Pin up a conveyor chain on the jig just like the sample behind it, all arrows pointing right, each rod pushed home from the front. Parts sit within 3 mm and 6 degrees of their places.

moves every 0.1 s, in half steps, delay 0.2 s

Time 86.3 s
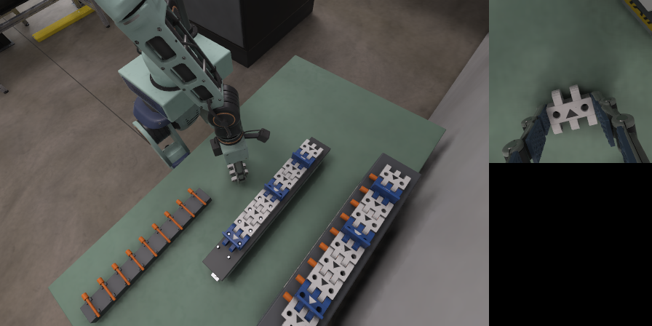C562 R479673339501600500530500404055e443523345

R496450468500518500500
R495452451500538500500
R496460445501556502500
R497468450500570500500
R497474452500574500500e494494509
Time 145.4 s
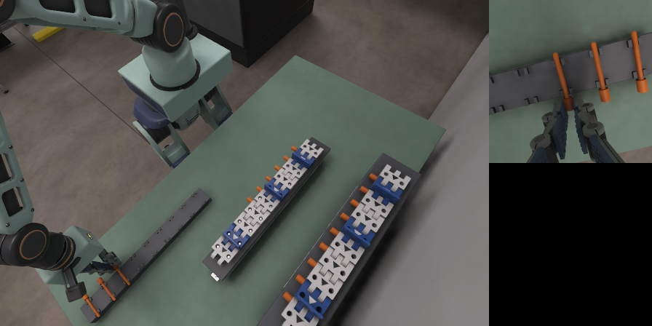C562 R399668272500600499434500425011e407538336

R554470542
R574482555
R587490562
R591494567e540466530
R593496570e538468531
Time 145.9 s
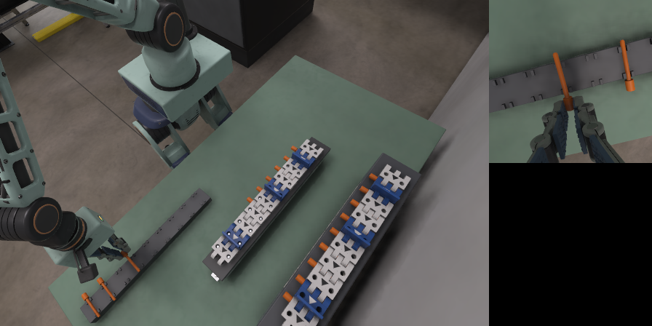C562 R410660281500600499434499424010e414528343

R591498571
R594498572
R595498569
R593496567
R590496563
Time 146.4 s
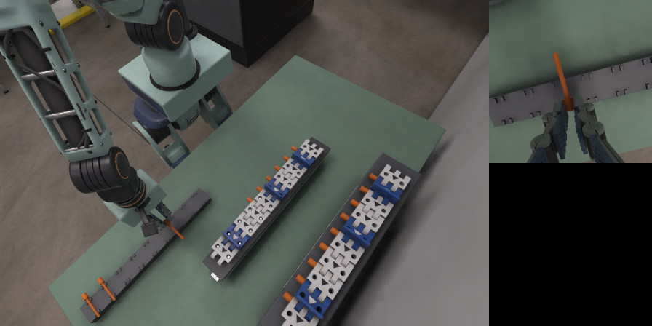C562 R435659300500600499434499425010e427519352

R589496558
R583498540502502499500
R567498519
R549498498
R534500485
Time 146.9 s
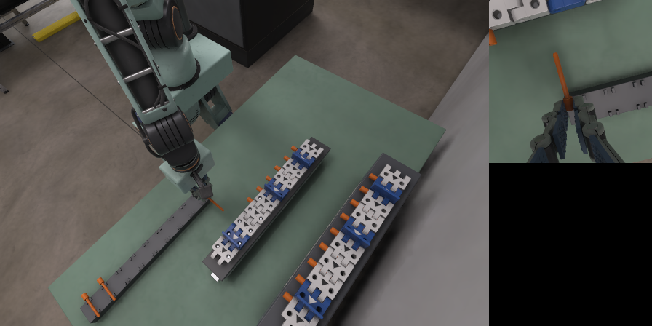C562 R460658316500600499434499425010e440514359

R519500486
R508502491
hold
R500500500
hold
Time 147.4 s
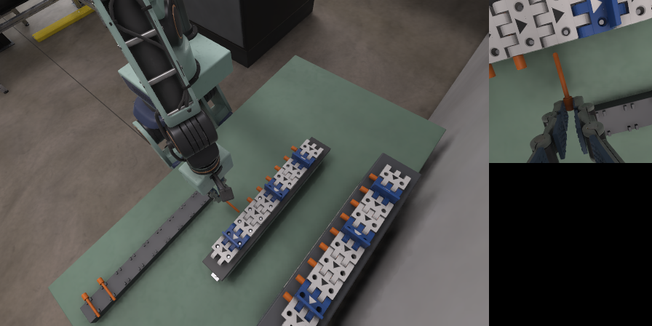C562 R468658314500600500434500425010e443516356

hold
R502500499
R504500499
R509500496
R516500491
R519500486
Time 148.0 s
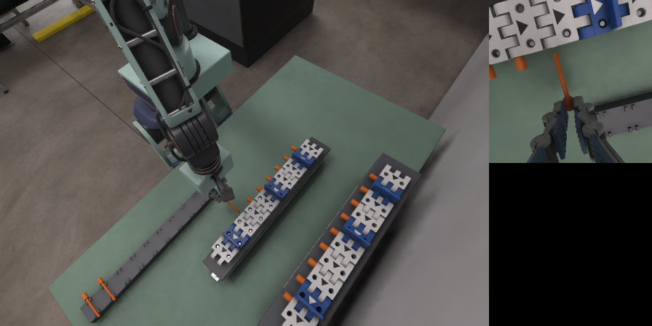C562 R469658314500600499434500425010e443516356

R526500481500498500500
R529502476
R532502473
R531502474
R527500480
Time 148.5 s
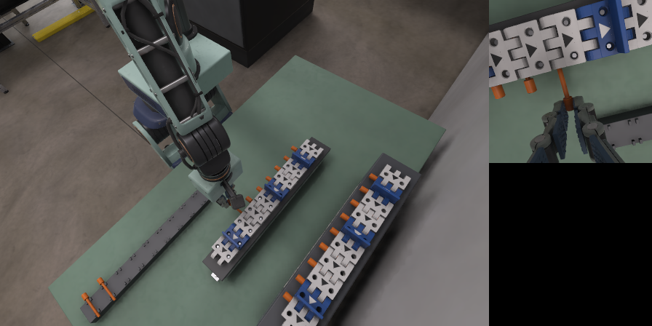C562 R475658309500600499434500425011e446518353

R521500484
R514500489
R509500496
R504500499
hold
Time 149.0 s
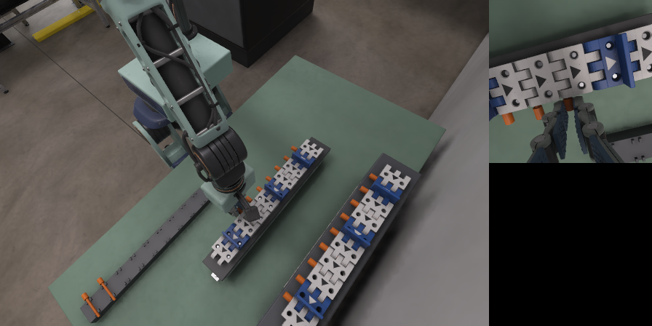C562 R481658304500600500434500425010e449521349

hold
R503500500499500498519
hold
hold
hold
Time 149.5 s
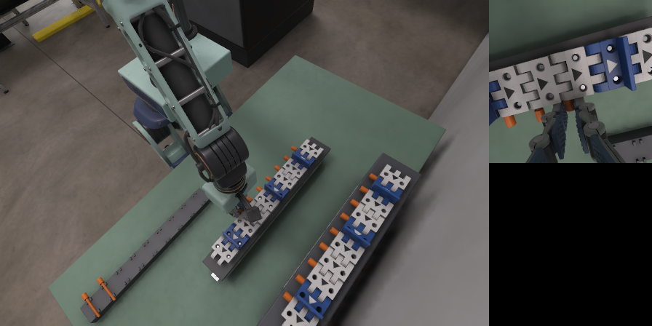C562 R481658304500600499434499425017e449521349

hold
hold
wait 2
R489480506
R475462506
R447464490
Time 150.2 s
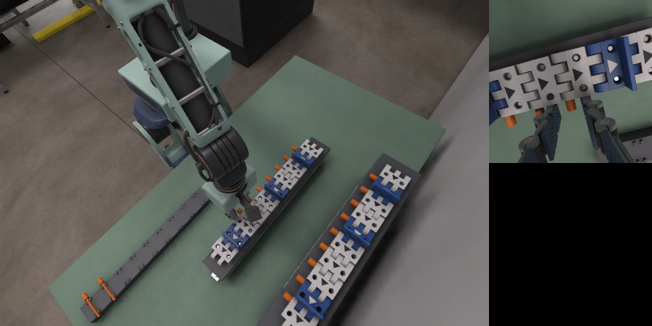C562 R481658304500600499434500425030e449520350

R422478469
R402486453
R396494448e448508484
R393500445
R391502442
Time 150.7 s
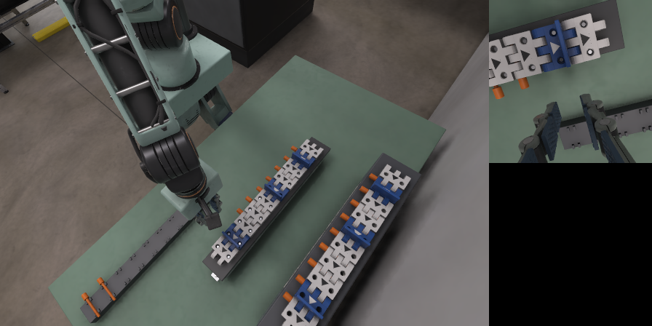C562 R462650297501600499434500425030e440517354

R395504447
R398508451
R393508451
R387504447
R386502445
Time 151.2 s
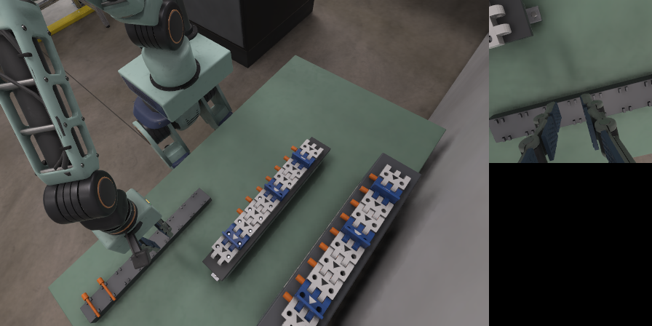C562 R433652283501600500434500425030e426521348

R391504445
R399510449500498503500
R403518455
R417526463498500501500
R438530474
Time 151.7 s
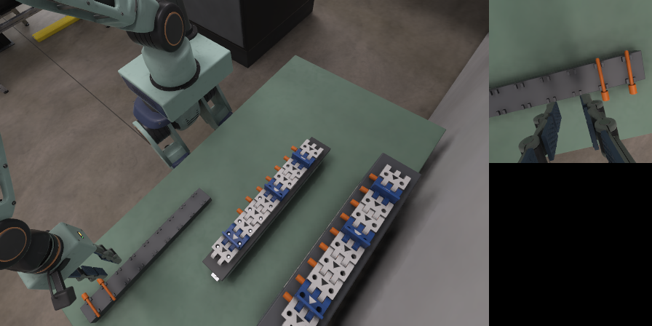C562 R403654269500600500435500424030e413531340

R468532487
R491532494
R500522497
R502508499
hold
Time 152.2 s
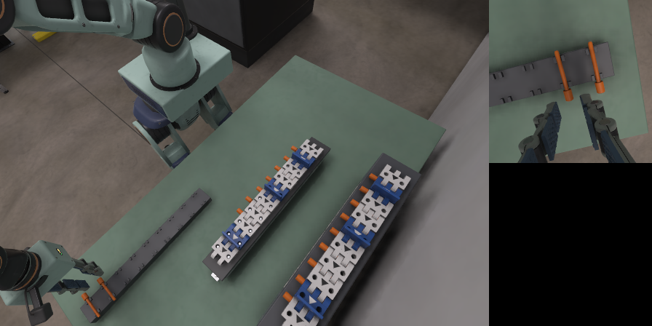C562 R391662264500600500434500424030e405540334

hold
hold
R500508500
R502516499
R502522499
R502522499e490514493
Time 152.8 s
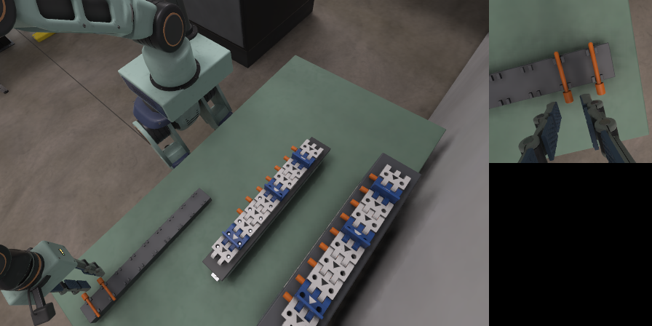C562 R391663264500600499434499424030e406541334

R499520498e489512496
R497516500500500500470
R498510501
R501504502
R501502502
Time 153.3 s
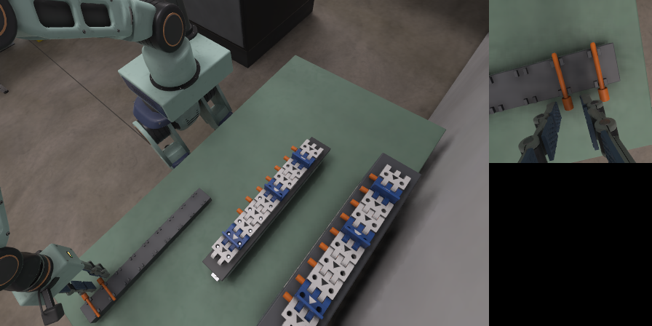C562 R391668263500600499434500425029e404544332

hold
hold
R501480502
R509462506
R534460525
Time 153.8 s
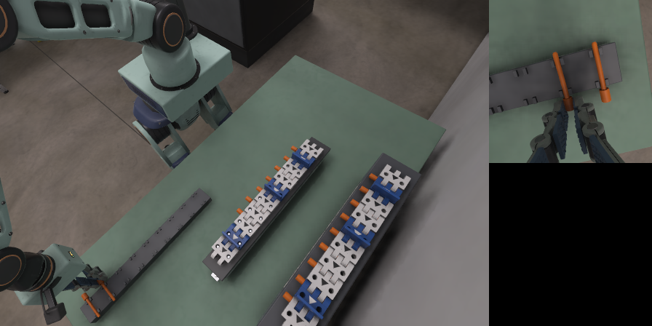C562 R391669264500600499435500424010e404544332

R560468543
R581482557
R592492566
R593496570
R594494575
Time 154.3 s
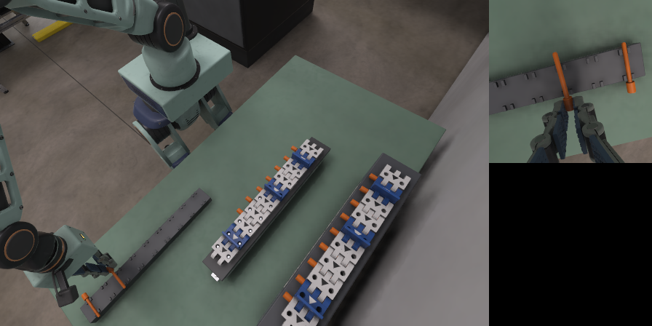C562 R403660272500600499435499424010e411533339

R594494572
R596496571
R590498573502502499500
R587500575
R589498568
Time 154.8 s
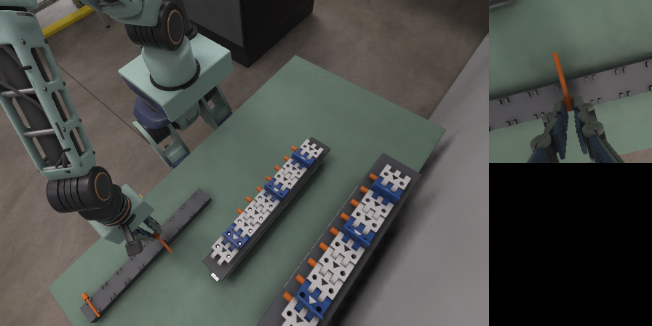C562 R430659292500600499434499424010e425521348

R590496560
R580498540
R567500522
R548502501
R533502488
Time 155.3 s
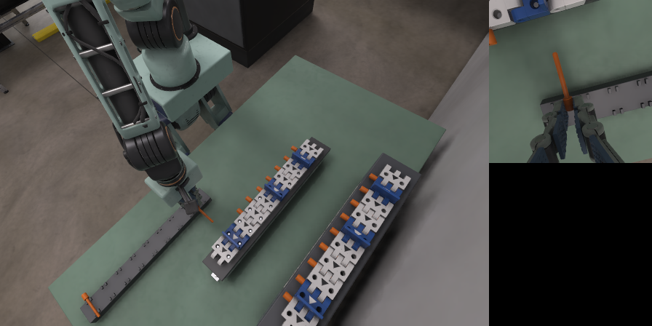C562 R454659309499600499434499425010e438516355

R519502486
R508500491
hold
hold
hold
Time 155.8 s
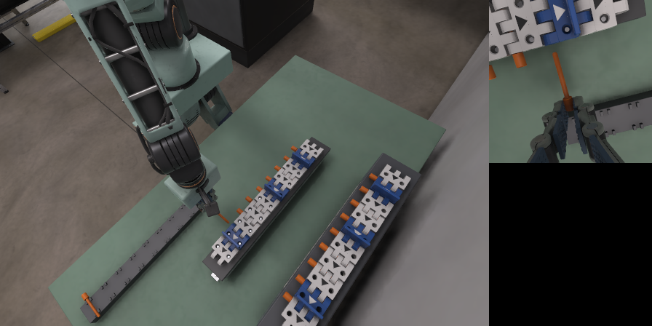C562 R462659307500600499434500425010e441517353

R503500498
R507498492
R510498490
R513498488
R518498484
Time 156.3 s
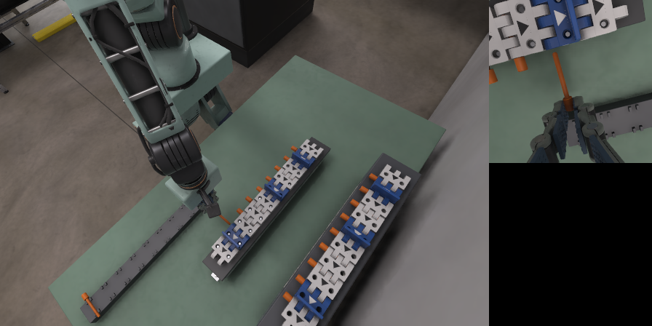C562 R463659306500600499434499425010e441517353

R521500482
R526500475e503512480
R532500469e504514479
R530500470
R526500478499500498500
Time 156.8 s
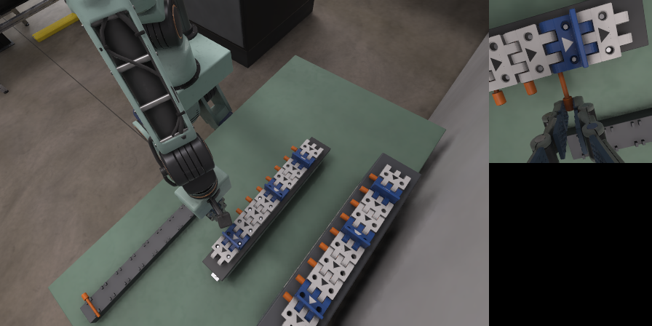C562 R469658301500600499434500425010e443520350

R518500484
R513500490
R506500495
hold
hold
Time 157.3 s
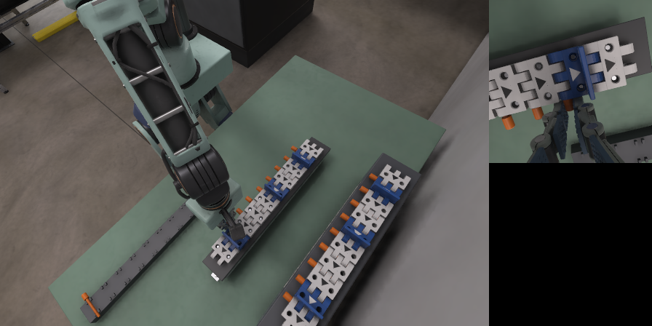C562 R474659296500600500434500425010e445522346

R502500499500500500520
hold
hold
R500500500
hold
hold
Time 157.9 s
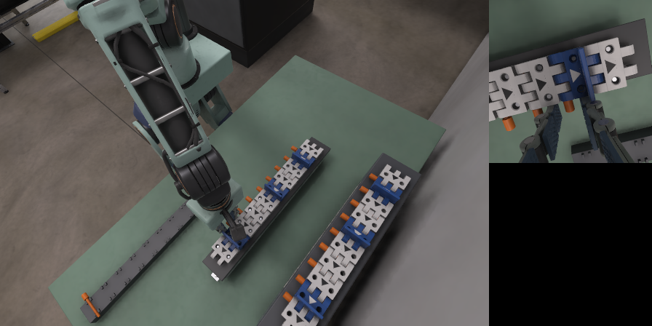C562 R474659296500600499434500425031e445523346

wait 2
R490474507
R474452509
R446452495
R420468477
R401484459
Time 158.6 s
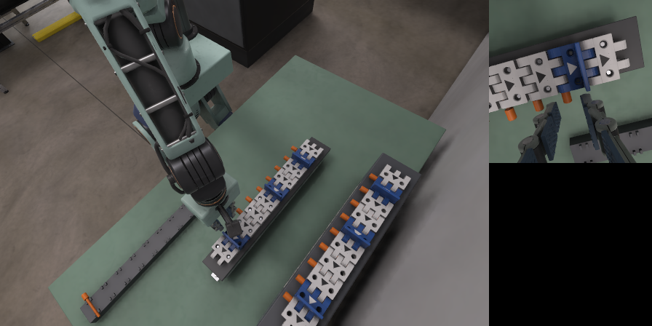C562 R472653297500600499434499425030e443519350

R394496452
R392506446
R396508445
R393508445
R395506447
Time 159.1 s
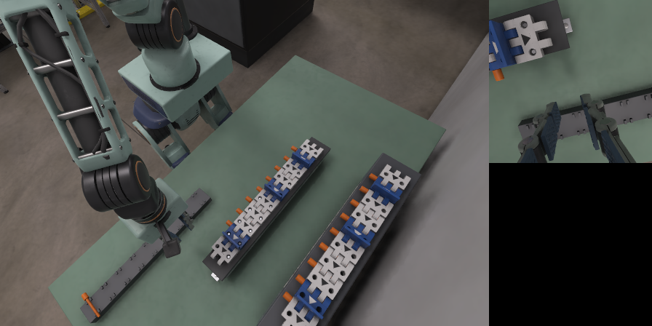C562 R446649286501600500434500425030e432520349

R391504445
R388504444
R387506440
R389508436e444550465
R394512442498498501500
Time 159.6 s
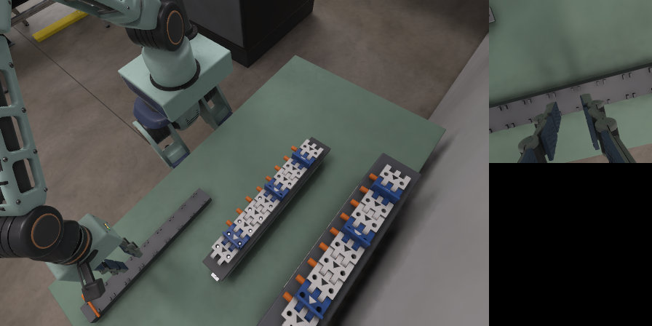C562 R416651271501600500434501425030e419528341

R401518449
R419528459
R440534470
R468536484
R489534496
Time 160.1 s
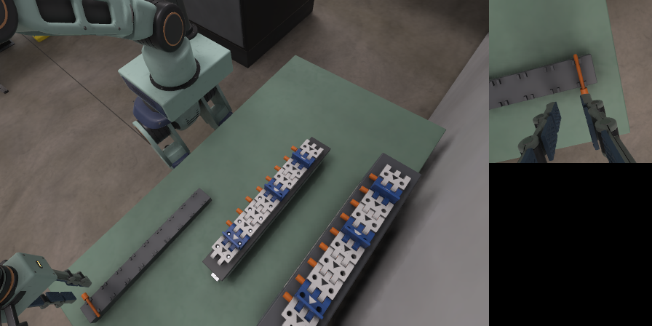C562 R388655257501600500435501424030e405544332

R500524500
R502510499
hold
hold
R500500500
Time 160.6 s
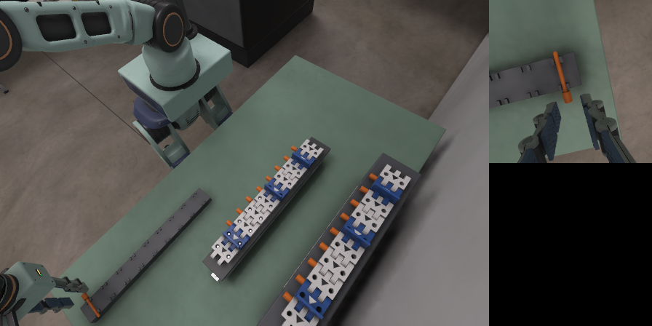C562 R383662255500600500435500424030e402549329

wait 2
R501508502
R502514503500502500500
R502520503
R502522503
R501520502
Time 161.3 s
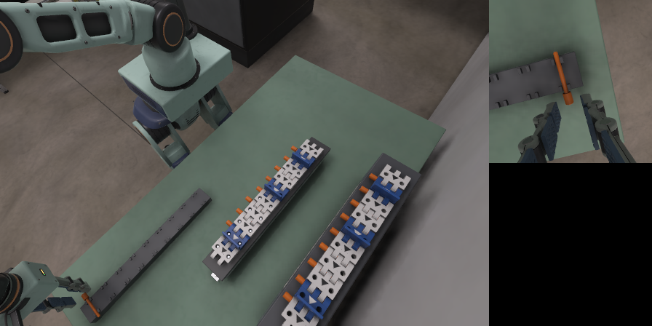C562 R384664255500600499434500425030e402550329

R502516499500500500470
R500510497
R500504497
R500500500
hold
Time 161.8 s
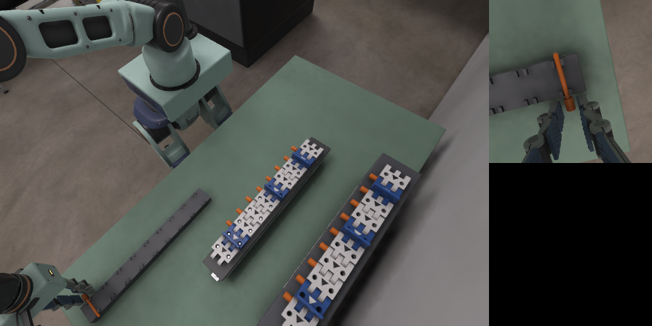C562 R384669255500600500434500425016e402552327

hold
hold
R504482502
R510464507
R535462526
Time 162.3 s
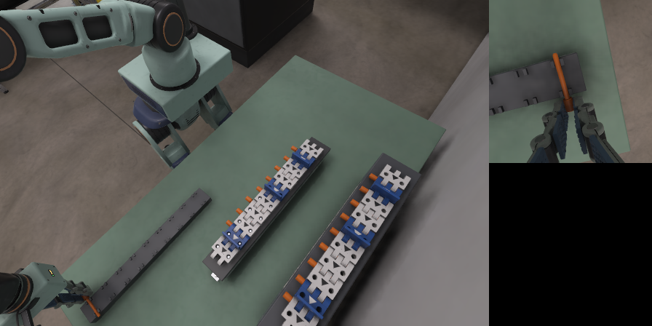C562 R384668255500600500434500425010e402552327

R559472545
R577480562
R585488569
R590494573
R591496571
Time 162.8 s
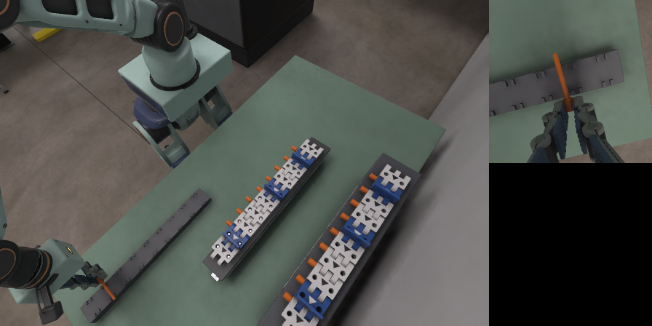C562 R398661266500600499434499425010e409538334

R593496573
R594498575
R594496575
R594494575
R593496570e538474534
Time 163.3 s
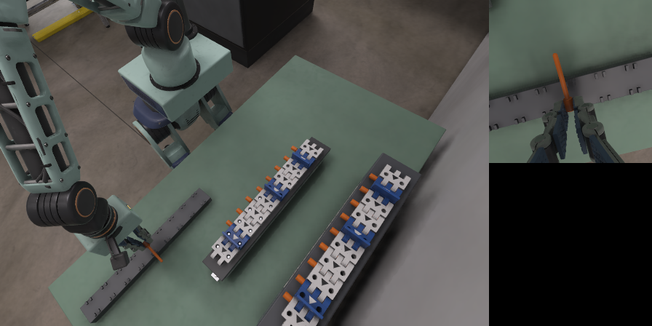C562 R424660286500600499434499425010e422525344

R591498561
R584498542
R574498522
R553500500
R535500484
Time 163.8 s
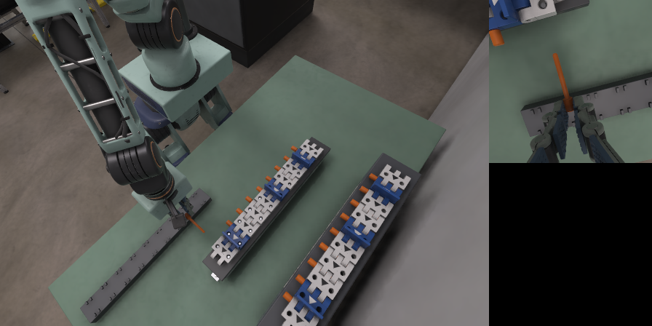C562 R449658302500600499434499425010e434518352

R520500483
R508502491
hold
hold
hold
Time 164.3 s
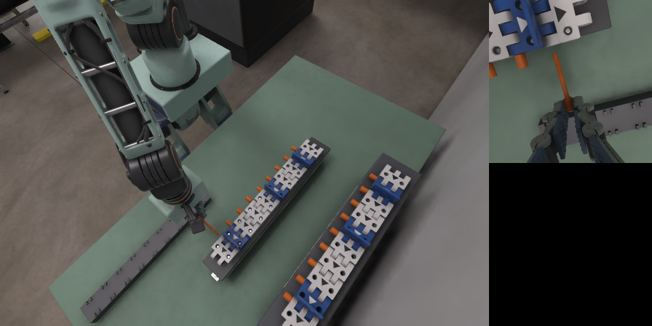C562 R455659299500600500434500425010e438519350

hold
R502498496
R507498492
R510500490
R513502488
R516502485
R522502483
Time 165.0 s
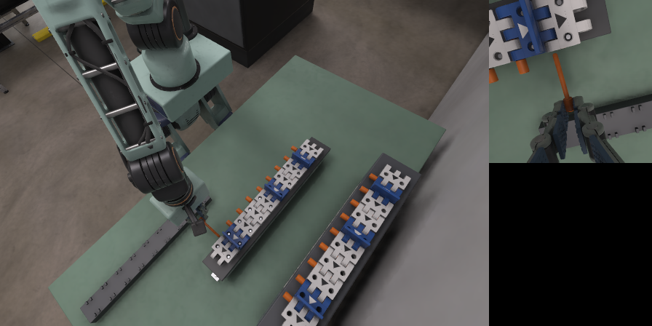C562 R457658298500600499434500425010e438520349

R529500478
R534500472
R533502470
R526502475
R518500484
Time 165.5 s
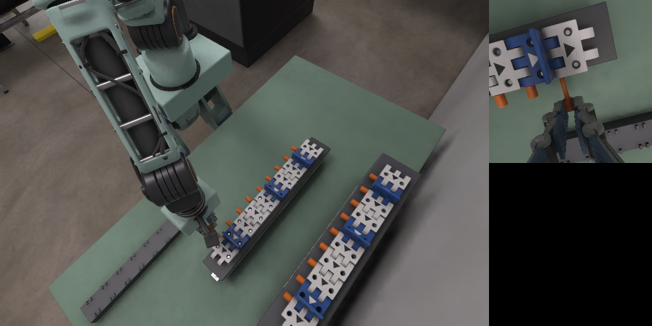C562 R463659292500600500434500425010e441523346

R512500489
hold
hold
R502500496499500498519
hold
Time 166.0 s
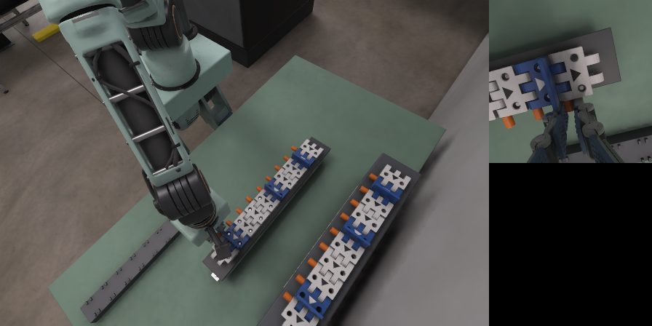C562 R468659288500600500434500425010e443525343

R502500499
hold
hold
hold
R490476507
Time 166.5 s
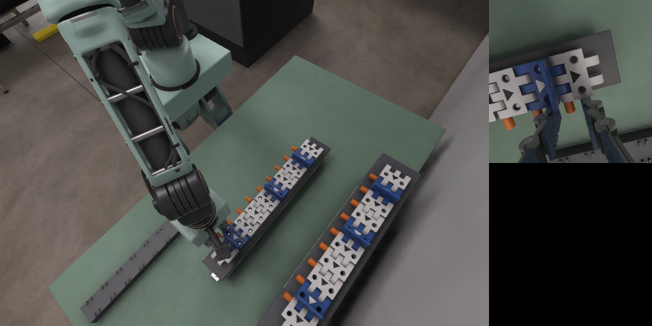C562 R468659288501600500434500425029e443525343

R478450517500500500531
R458436534
R441440552
R432446556
R429452556
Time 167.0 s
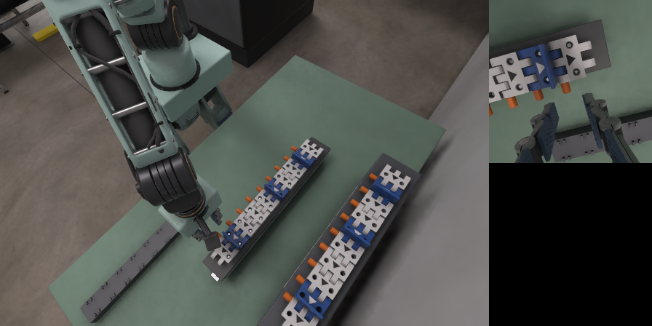C562 R463650292501600499434500425042e440519351

R435458549
R441460545
R456468538
R472478529
R486490515
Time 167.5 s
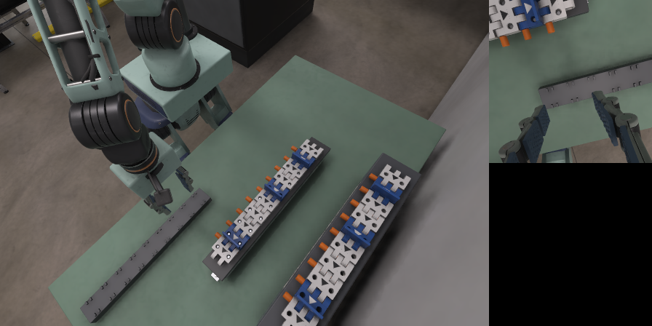C562 R445636306501600499434500425060e435509372

hold
R500500500
hold
R502498499
R504486499
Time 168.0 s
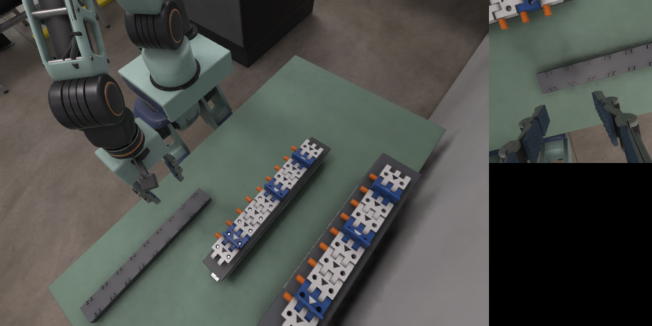C562 R441634310501600499434500425060e435508378

R516478501
R542492503
R571514504500500500470
R598530504
R618540507
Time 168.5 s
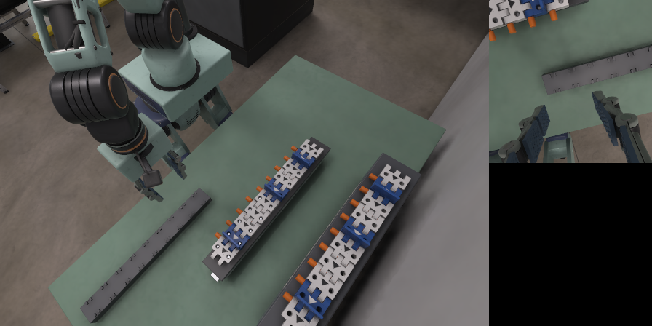C562 R446631311501600499434500425060e436507379

R623550507
R615552506
R595548503
R572542499e527524450
R542538499499500498500
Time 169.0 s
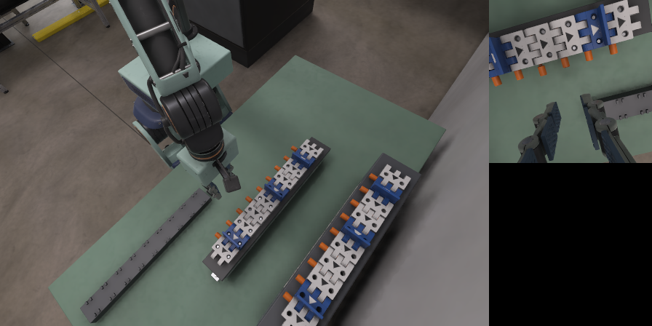C562 R476642312500600500434500425030e444512366

R517534500
R504522499
R500508500
hold
R500500500
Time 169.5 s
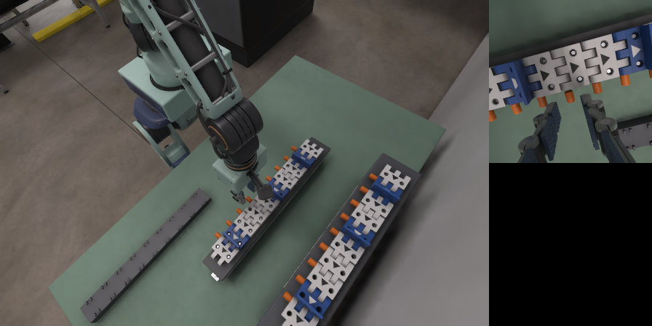C562 R487652312500600500434500425030e449516356

hold
hold
R498506501
R498514501
R499522498
R499524498
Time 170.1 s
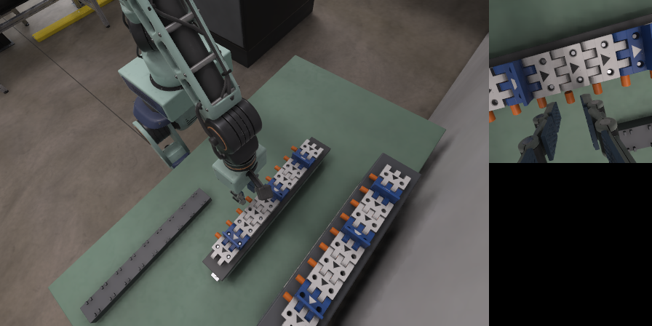C562 R487653312500600499434500425030e449517356

R499520496
R499514498500500500470
R499508498
R500504500
R500502500
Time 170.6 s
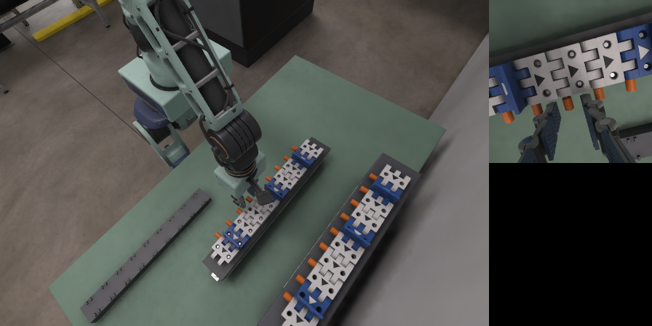C562 R486658311500600500434500425030e451519352

hold
hold
R503500498
R505502496
R505502496
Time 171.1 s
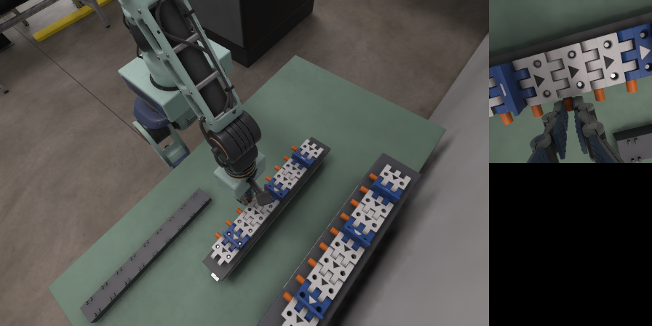C562 R486659311500600499434500425010e451519352

R503502498
R503502498
hold
hold
R502502499500500500519
hold
